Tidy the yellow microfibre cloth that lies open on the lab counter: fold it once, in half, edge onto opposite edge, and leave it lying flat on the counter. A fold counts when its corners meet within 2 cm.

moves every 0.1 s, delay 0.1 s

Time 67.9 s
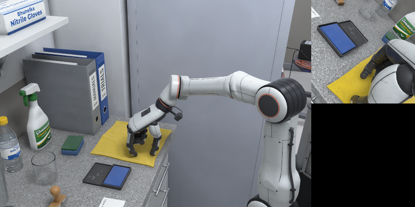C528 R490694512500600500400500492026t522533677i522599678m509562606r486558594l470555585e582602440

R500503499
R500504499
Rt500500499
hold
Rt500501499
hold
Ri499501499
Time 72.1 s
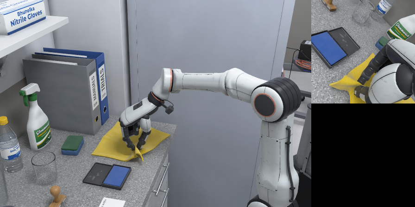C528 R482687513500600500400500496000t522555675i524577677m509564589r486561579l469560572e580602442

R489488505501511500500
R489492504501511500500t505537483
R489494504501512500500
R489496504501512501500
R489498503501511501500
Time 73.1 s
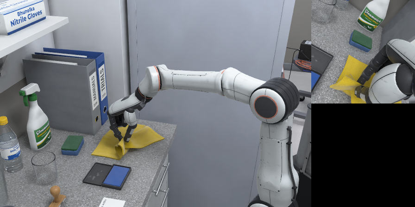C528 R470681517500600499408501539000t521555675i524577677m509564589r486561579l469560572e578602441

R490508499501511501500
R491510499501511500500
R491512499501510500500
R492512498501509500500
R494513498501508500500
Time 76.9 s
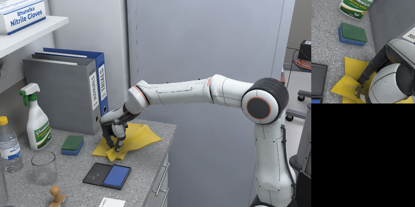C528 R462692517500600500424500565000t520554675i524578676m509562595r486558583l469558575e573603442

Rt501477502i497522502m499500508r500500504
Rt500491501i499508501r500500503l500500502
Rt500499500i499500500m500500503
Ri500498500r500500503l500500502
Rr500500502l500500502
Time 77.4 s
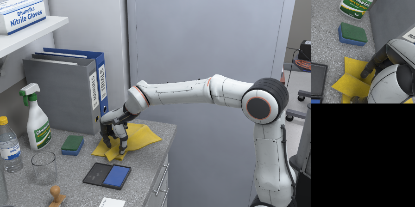C528 R462692517500600500424500565028t522532676i521601678m509562605r486557592l469556582e573603442

R500498500t499501500r500500502
R501495500l501499502
R501490500
R501483499
R502477500
R510477507500496500500
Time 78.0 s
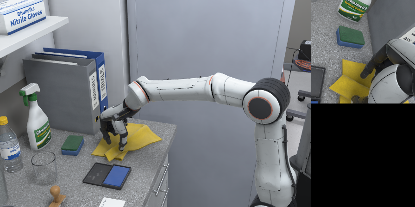C528 R462687517500600500424500565027t521533676i522601678m509562605r486557594l470555585e574603442

R520480515500491500500
R529488522500487500500
R534495525500485500500
R537500527499484500500
R538500528499484500500
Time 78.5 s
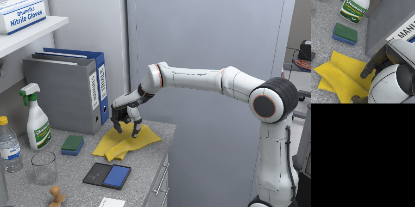C528 R475680527500600501412500548027t521533676i522600678m509562605r486557594l470555585e578602442

R537500528499484500500
R536501527500484500500
R531509523500486499500
R526517518499489499500
R515523510499494499500
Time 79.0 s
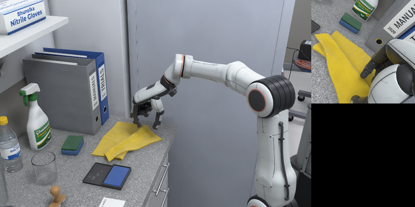C528 R494682542499600501402499521027t521533676i522600678m509562605r486557594l470555585e578603449

R506524503
R501520499
R500513499
R500506499
hold
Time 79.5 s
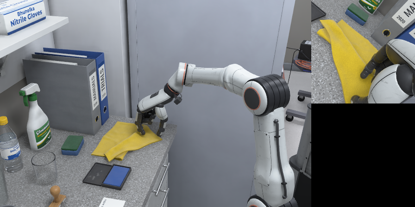C528 R497692544500600500402500518027t521533676i522600678m509562605r486557594l470555585e577604454

hold
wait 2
R500501499
R500503499
R500503499
R500503499
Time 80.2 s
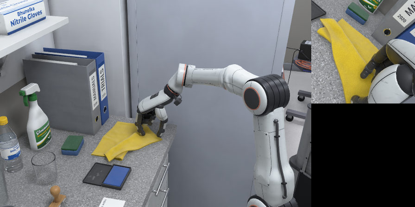C528 R497693544500600500402500518027t521533676i522600678m509562605r486557594l470555585e577605454

R501503499
R501503499
R500502499
R500503499
R500503499
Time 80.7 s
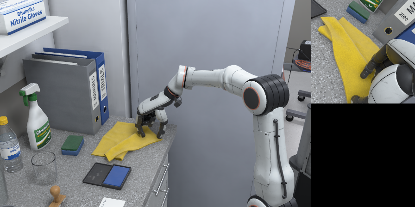C528 R497695544500600500402500518027t521533676i522600678m509562605r486557594l470555585e577605454

Ri499499500
hold
hold
Rt501501501
Ri500499500
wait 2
Rt501504500i500496500
R499503499t500507500i500494500
R498503500
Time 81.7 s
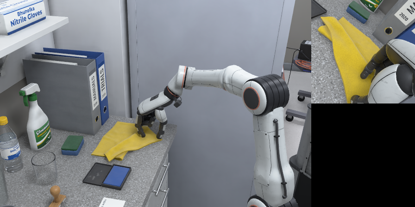C528 R497695544500600500402500518024t521535677i521599678m509562605r486557594l470555585e577605454

R497503500t500507499i500494499
R497503499t500507499i500494499
R497502499i500495500
R497502500
R497503500t500503500i500496500
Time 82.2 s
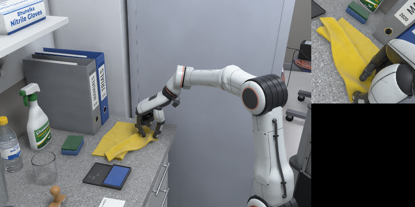C528 R495695544500600500402500518011t521544676i522591678m509562605r486557594l470555585e576605455

R497503499t500503500i500495500
R496503499t500504500
R496503500t500504500i500496500
R497503500t500504500i500496500
R497503499t500504500i500496500
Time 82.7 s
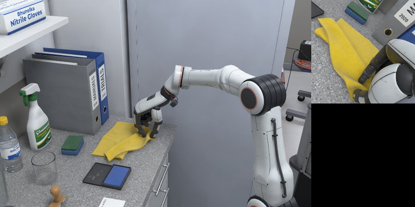C528 R493695544500600500402500518003t521548677i522584678m509562606r486557594l470555585e575605456

R496503499t500505500i500496500
R496503499t500505500i500496500
Rt500505500i500497501
R499503499t500505500i500497501
R499503499t500501499i500495500
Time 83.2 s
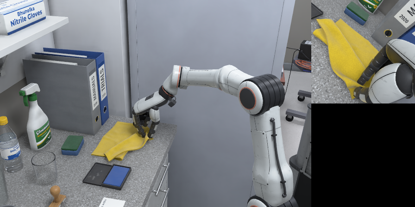C528 R492695545500600500402500518000t521552677i523578679m509562606r486557594l470555585e574606457

Rt500501499i501493499
Rt500505499i500496499
R500503499t502519495i503485494m500500498r500500498l500500498
Rt503534488i505471487m500499495r500500496l501500496
Rt505547479i508459478r500500496
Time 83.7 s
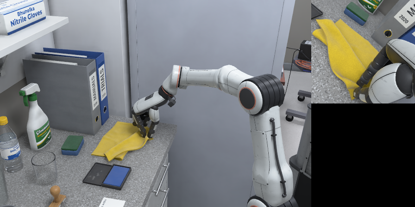C528 R491695545500600500402500518000t521551678i524574678m509562605r486557593l470555583e574606457

Rt505547479i508458478m500500495r500500496l501501496
Rm500500495r500500496l501501496
Rr500500496
Rm500500496r500501496l500501497
R499500500m500500496r499501496l500501497
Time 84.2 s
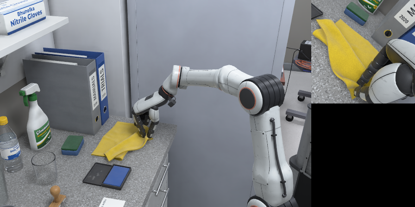C528 R491695545500600500402500518000t521554677i523575679m509561597r486557586l471557577e574606457

R498494501m500500496r499501496l500501497
R496487502m500500496r499501496l500501497
R494480504500501500500m500501497
R492477505500504500500r500502498l500501498
R489479507501508501500m500502498l500501499
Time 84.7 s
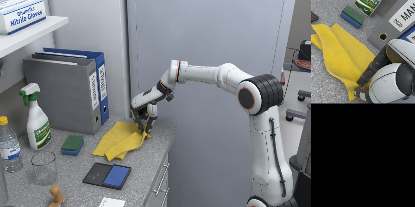C528 R489689546500600500402500519000t521554677i523575679m509562591r486558581l469558573e574606457

R488483508501510502500r500502499
R488486508501511502500r499502499
R489490507501512502500
R489493507502512502500
R490495507502512503500
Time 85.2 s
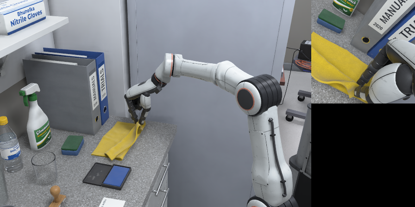C528 R483681551497600500408497539000t520554677i523575679m509564589r485561580l469559572e573606457

R490498507503511503500
R490501506503511503500
R490503506503511503500
R490504506504511504500
R489506506504511504500
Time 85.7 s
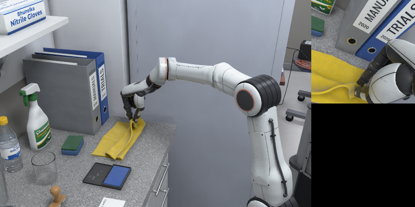C528 R477682556493600505418491557000t520554677i523575679m509564589r485561580l469559572e572606455

R490508506504511504500
R490510506505510504500
R490511506505509504500
R490513506504508503500
R491513505503506503500
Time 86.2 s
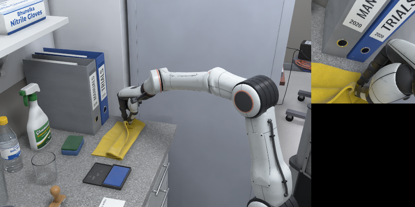C528 R471687560487598513432482571000t519554677i523575679m509564589r485561580l469559572e570606454

R493511503503504502500
R496507502503503501500
hold
hold
hold
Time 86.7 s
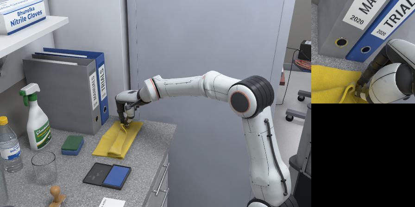C528 R468691562486597517436478574000t519554677i523575679m509564589r485561580l469559572e567607456

hold
Rt507544480i509457478
Rt506533486i506469486m500500503r500499502l501499502
Rt503509495i501493495m500496506r501496505l502497507
Rt502490499i498513499m500499513r500497511l501498506
Rt502487500i498519500m500499508r500499507l501498509
Rt502485501i498516499m500500504r500500504
Rt500492501i499507500m500500503r500500503l501498504
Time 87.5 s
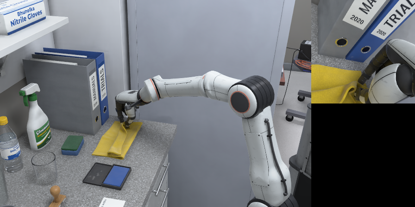C528 R468691562486597517436478574005t521548676i522586678m509562601r486557589l470557580e567607456

Rt500498501i500499500r500500503l500500502
Rm500500503r500500503
Rt500501500m500500503r500500502
hold
R501495499
R502490498
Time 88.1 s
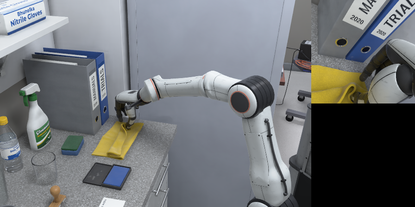C528 R468691562486597517436478574014t521541677i522592678m509561605r486557593l470556585e567607456

R503482498
R504478498500499501500
R507480495500495502500
R510485492501491502500
R511491491502488503500
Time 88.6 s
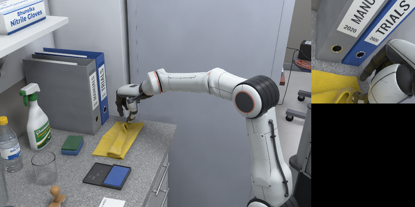C528 R470683561484597517434476572014t521541677i522591678m509561606r486557593l470556585e571605453

R510498490502487503500
R510501490501488503500
R511500490501487504500
R512500490502486504500
R511500490502486504500
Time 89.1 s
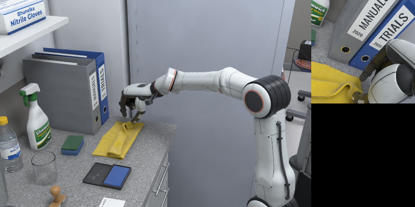C528 R475681556475595517421470554014t521541677i522591678m509561606r486557593l470556585e576604449

R510501490501487504500
R510502491501487504500
R508507493501488504500
R505511496501490504500
R503513498500492504500
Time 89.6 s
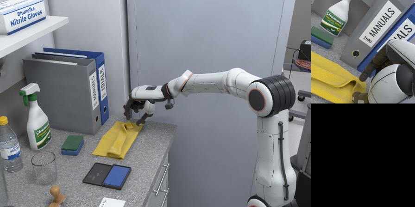C528 R479682552465592514413462532014t521541677i522591678m509561606r486557593l470556585e579603450

R502512499500494503500
R500507499
R500502499499499501500
hold
hold
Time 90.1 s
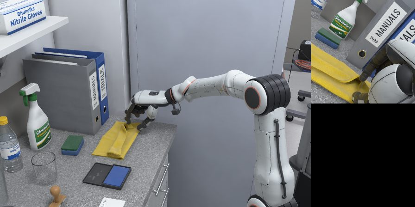C528 R479686551459591511412458523014t521541677i522591678m509561606r486557593l470556585e578605455

R498500500500501499500t500501500i500498500
R495502501t500505500i500495500
R493504502500501499500i500495500
R492505502500501498500t500505500i500494500
R490505502500501498500t500505500i501494500
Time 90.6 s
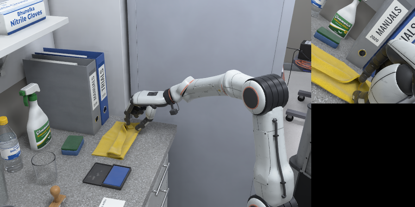C528 R478688552460591511412459525008t521545677i522587678m509561606r486557593l470556585e577605456

R489505503500501498500t500505500i501494500
R489504504500502498500t500505500i501494500
R487503504t500505500i501494500
R486501504t500505500i501494500
R486500504500500500500t500505500i501494500
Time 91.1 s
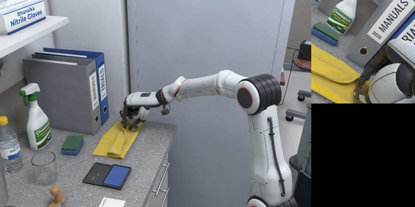C528 R472691554464593511411462527000t522553677i523579679m509561606r486557593l470556585e573607459

R486498504t500505500i501494499
R486498504t499505500i500494499
R486498504t500506500
R486499505t500507499
R486497505t502518494i503484494m500500498r500500499l501500499
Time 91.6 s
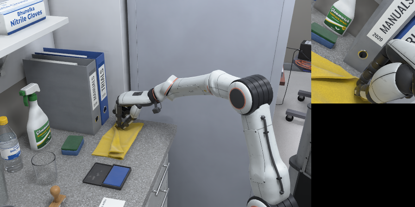C528 R464691557464593510411463527000t521556678i523573678m509561606r486557593l470556585e569609464

R488495503t504533486i506469486m500499495r500500496l501500496
R494489501t506544478i509457477
R500486500t505543479m500500495r500500496l501501496
R503485499m500500495r500500496l501501496
R504486498m500500495r500501496
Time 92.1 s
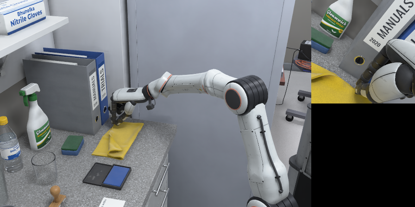C528 R459687559464593510411463527000t521559677i524573678m509561600r486557589l470556581e567610465

R509490495t501500500i500499500m500500496r500501496l500501497
R515494493500500499500i500501500m500501499r499502499l500500499
R521496489m500501504r500500503l500499503
R525495487499500499500t501503499i500499500m500501507r500499506l500498505
R527495486499500498500m500500507r500499506l500499505
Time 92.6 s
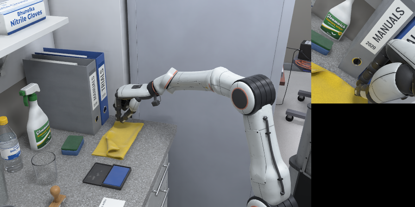C528 R466683556465593511411463527000t521556678i524573678m509562596r486558586l470557578e571607460

R526496487m500500505r500500504l500500504
R520497489t502512496i502490496l501500502
R514498493499500498500t502516495i503485495m500500498r500500499l501500499
R507499496t503526490i504475490m500500496r500500496l501501497
R502499498t504533486i506468485m500500495l501501496
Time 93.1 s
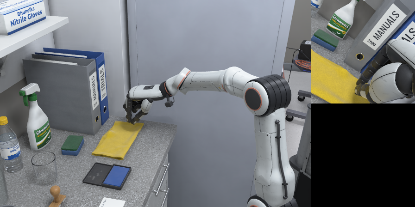C528 R477681551466594510411465528000t521558677i524574679m509562603r486557592l470556583e577604452

Rt501516494i500484494m500500495r500500496l500501496
Rt501516494r499501497
Rt503519493i502482493
Rt503518494i503482493
Rm500501500r500501499
Rt504520493i504480492
Rt504522492i503478491m500500499l501500499
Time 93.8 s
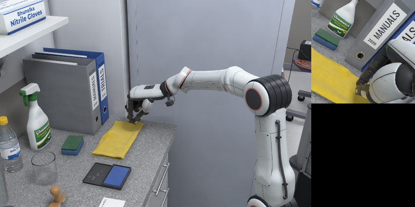C528 R478681550467594510410466528000t520559677i524574679m509562597r486558586l469557578e577604452

Rt504523491m500500499
Ri504477491r500500499
Ri504478491m500500499
Rt504520493i503480492
Rt502516495i500484494m500500501
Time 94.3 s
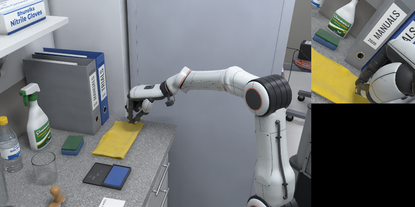C528 R478681550467594510410466528000t520560677i525574679m509562595r486558585l470557577e577604452

Rt504520493i504480492m500500501
Rt504516494i503484494
Rt503511496i501488496m500500501r500500501l500500501
Rt503518494i501482493
Rt504525490i504475489m500500499
Rt504519494i504481493m500500499r500501499l501500499
Rt505521492i504479492l501500499
Rt505524491i504476490m500500499
Rt503511496i500488495m499500500
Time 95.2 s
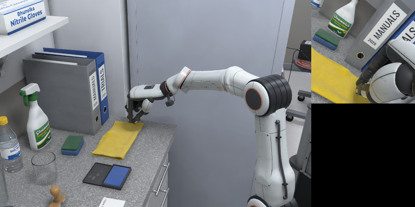C528 R478681550467594510410466528000t520560677i525574679m509562596r486559585l470557577e577604452

Rt502512496i499487495m500500501r499500501l500500501
Rt503522492i500478491
Rt505533486i505467485m500500499r500500499l500500499
Rt505526490i505474489m500500498r500501498l501501498
Rt504516495i503484494r500500499l501500499
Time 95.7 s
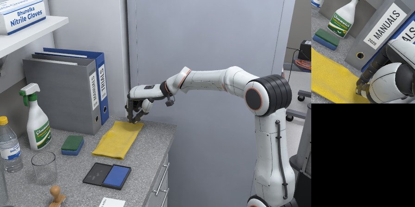C528 R478681550467594510410466528000t518560676i524573678m509562596r486559585l469557577e577604452

Rt505515495m500500501
Ri503485494r500499501l501499501
Rm500500502r500500501
Rt504521493i503479492
Rt505528489i504472488m500500499r500501500
Rt505524491i504475490m500500498r500501499l500501499
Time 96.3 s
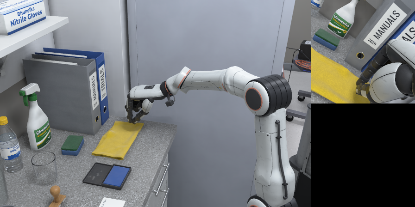C528 R478681550467594510410466528000t519560677i524574679m509562597r486559585l470557577e577604452

Rt503508497i501490497m500500499l500501500
Rm500500502r500499501l500500501
Rt504503499i501496499m500500504r500499503l501499503
Rt504507498i501494498m500500505r500499505l501499504
Rt504511497i502491497m500500503r499499503
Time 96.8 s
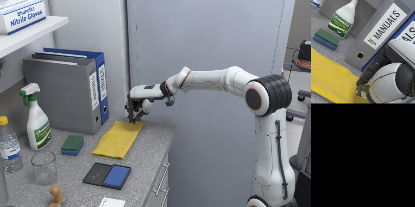C528 R478681550467594510410466528000t519558677i524574679m509562598r486558587l470557579e577604452

Rt503516495i502485495m500500501r499500501l500500501
Rt505525491i504476490m500500498r500500498l500500498
Rt504517495i503483494m500500497r500501497l500501497
Rt503507498i501494498m500500499r500500499l501500499
Rt503505498i500496498
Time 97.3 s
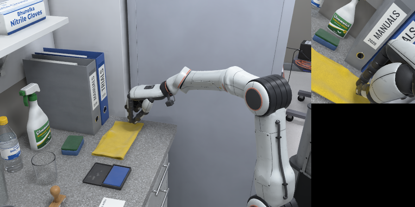C528 R478681550467594510410466528000t519559677i525574679m509562598r486558587l469557579e577604452

Rt503501500i499499500m500500504r500499503l501499503
Rt505526490i504474489m500500502r500500502l500500502
Rt507540482i508460480m500500497r500501497l500501498
R497500499500500499500t505527489i504473488l501501497
R491501499500500498500t505522491i503477490m500500496r500501496l501501497
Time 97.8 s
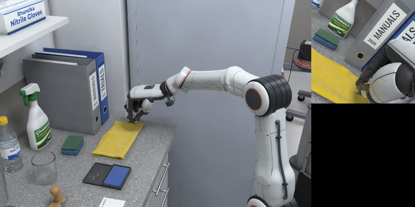C528 R478681550467594510410466528000t518561676i525573678m509562598r486558587l469557579e577604452

R483502498499500497500t505519493i503480492m500500498l501500498
R479504498499500496500t506524491i505475490
R475505498499500495500t506527489i505473488m500500498r500501499l500500499
R471505499499500494500t506522492i504477491
R469505499499500494500t505517494i503483493m500501500r499500500
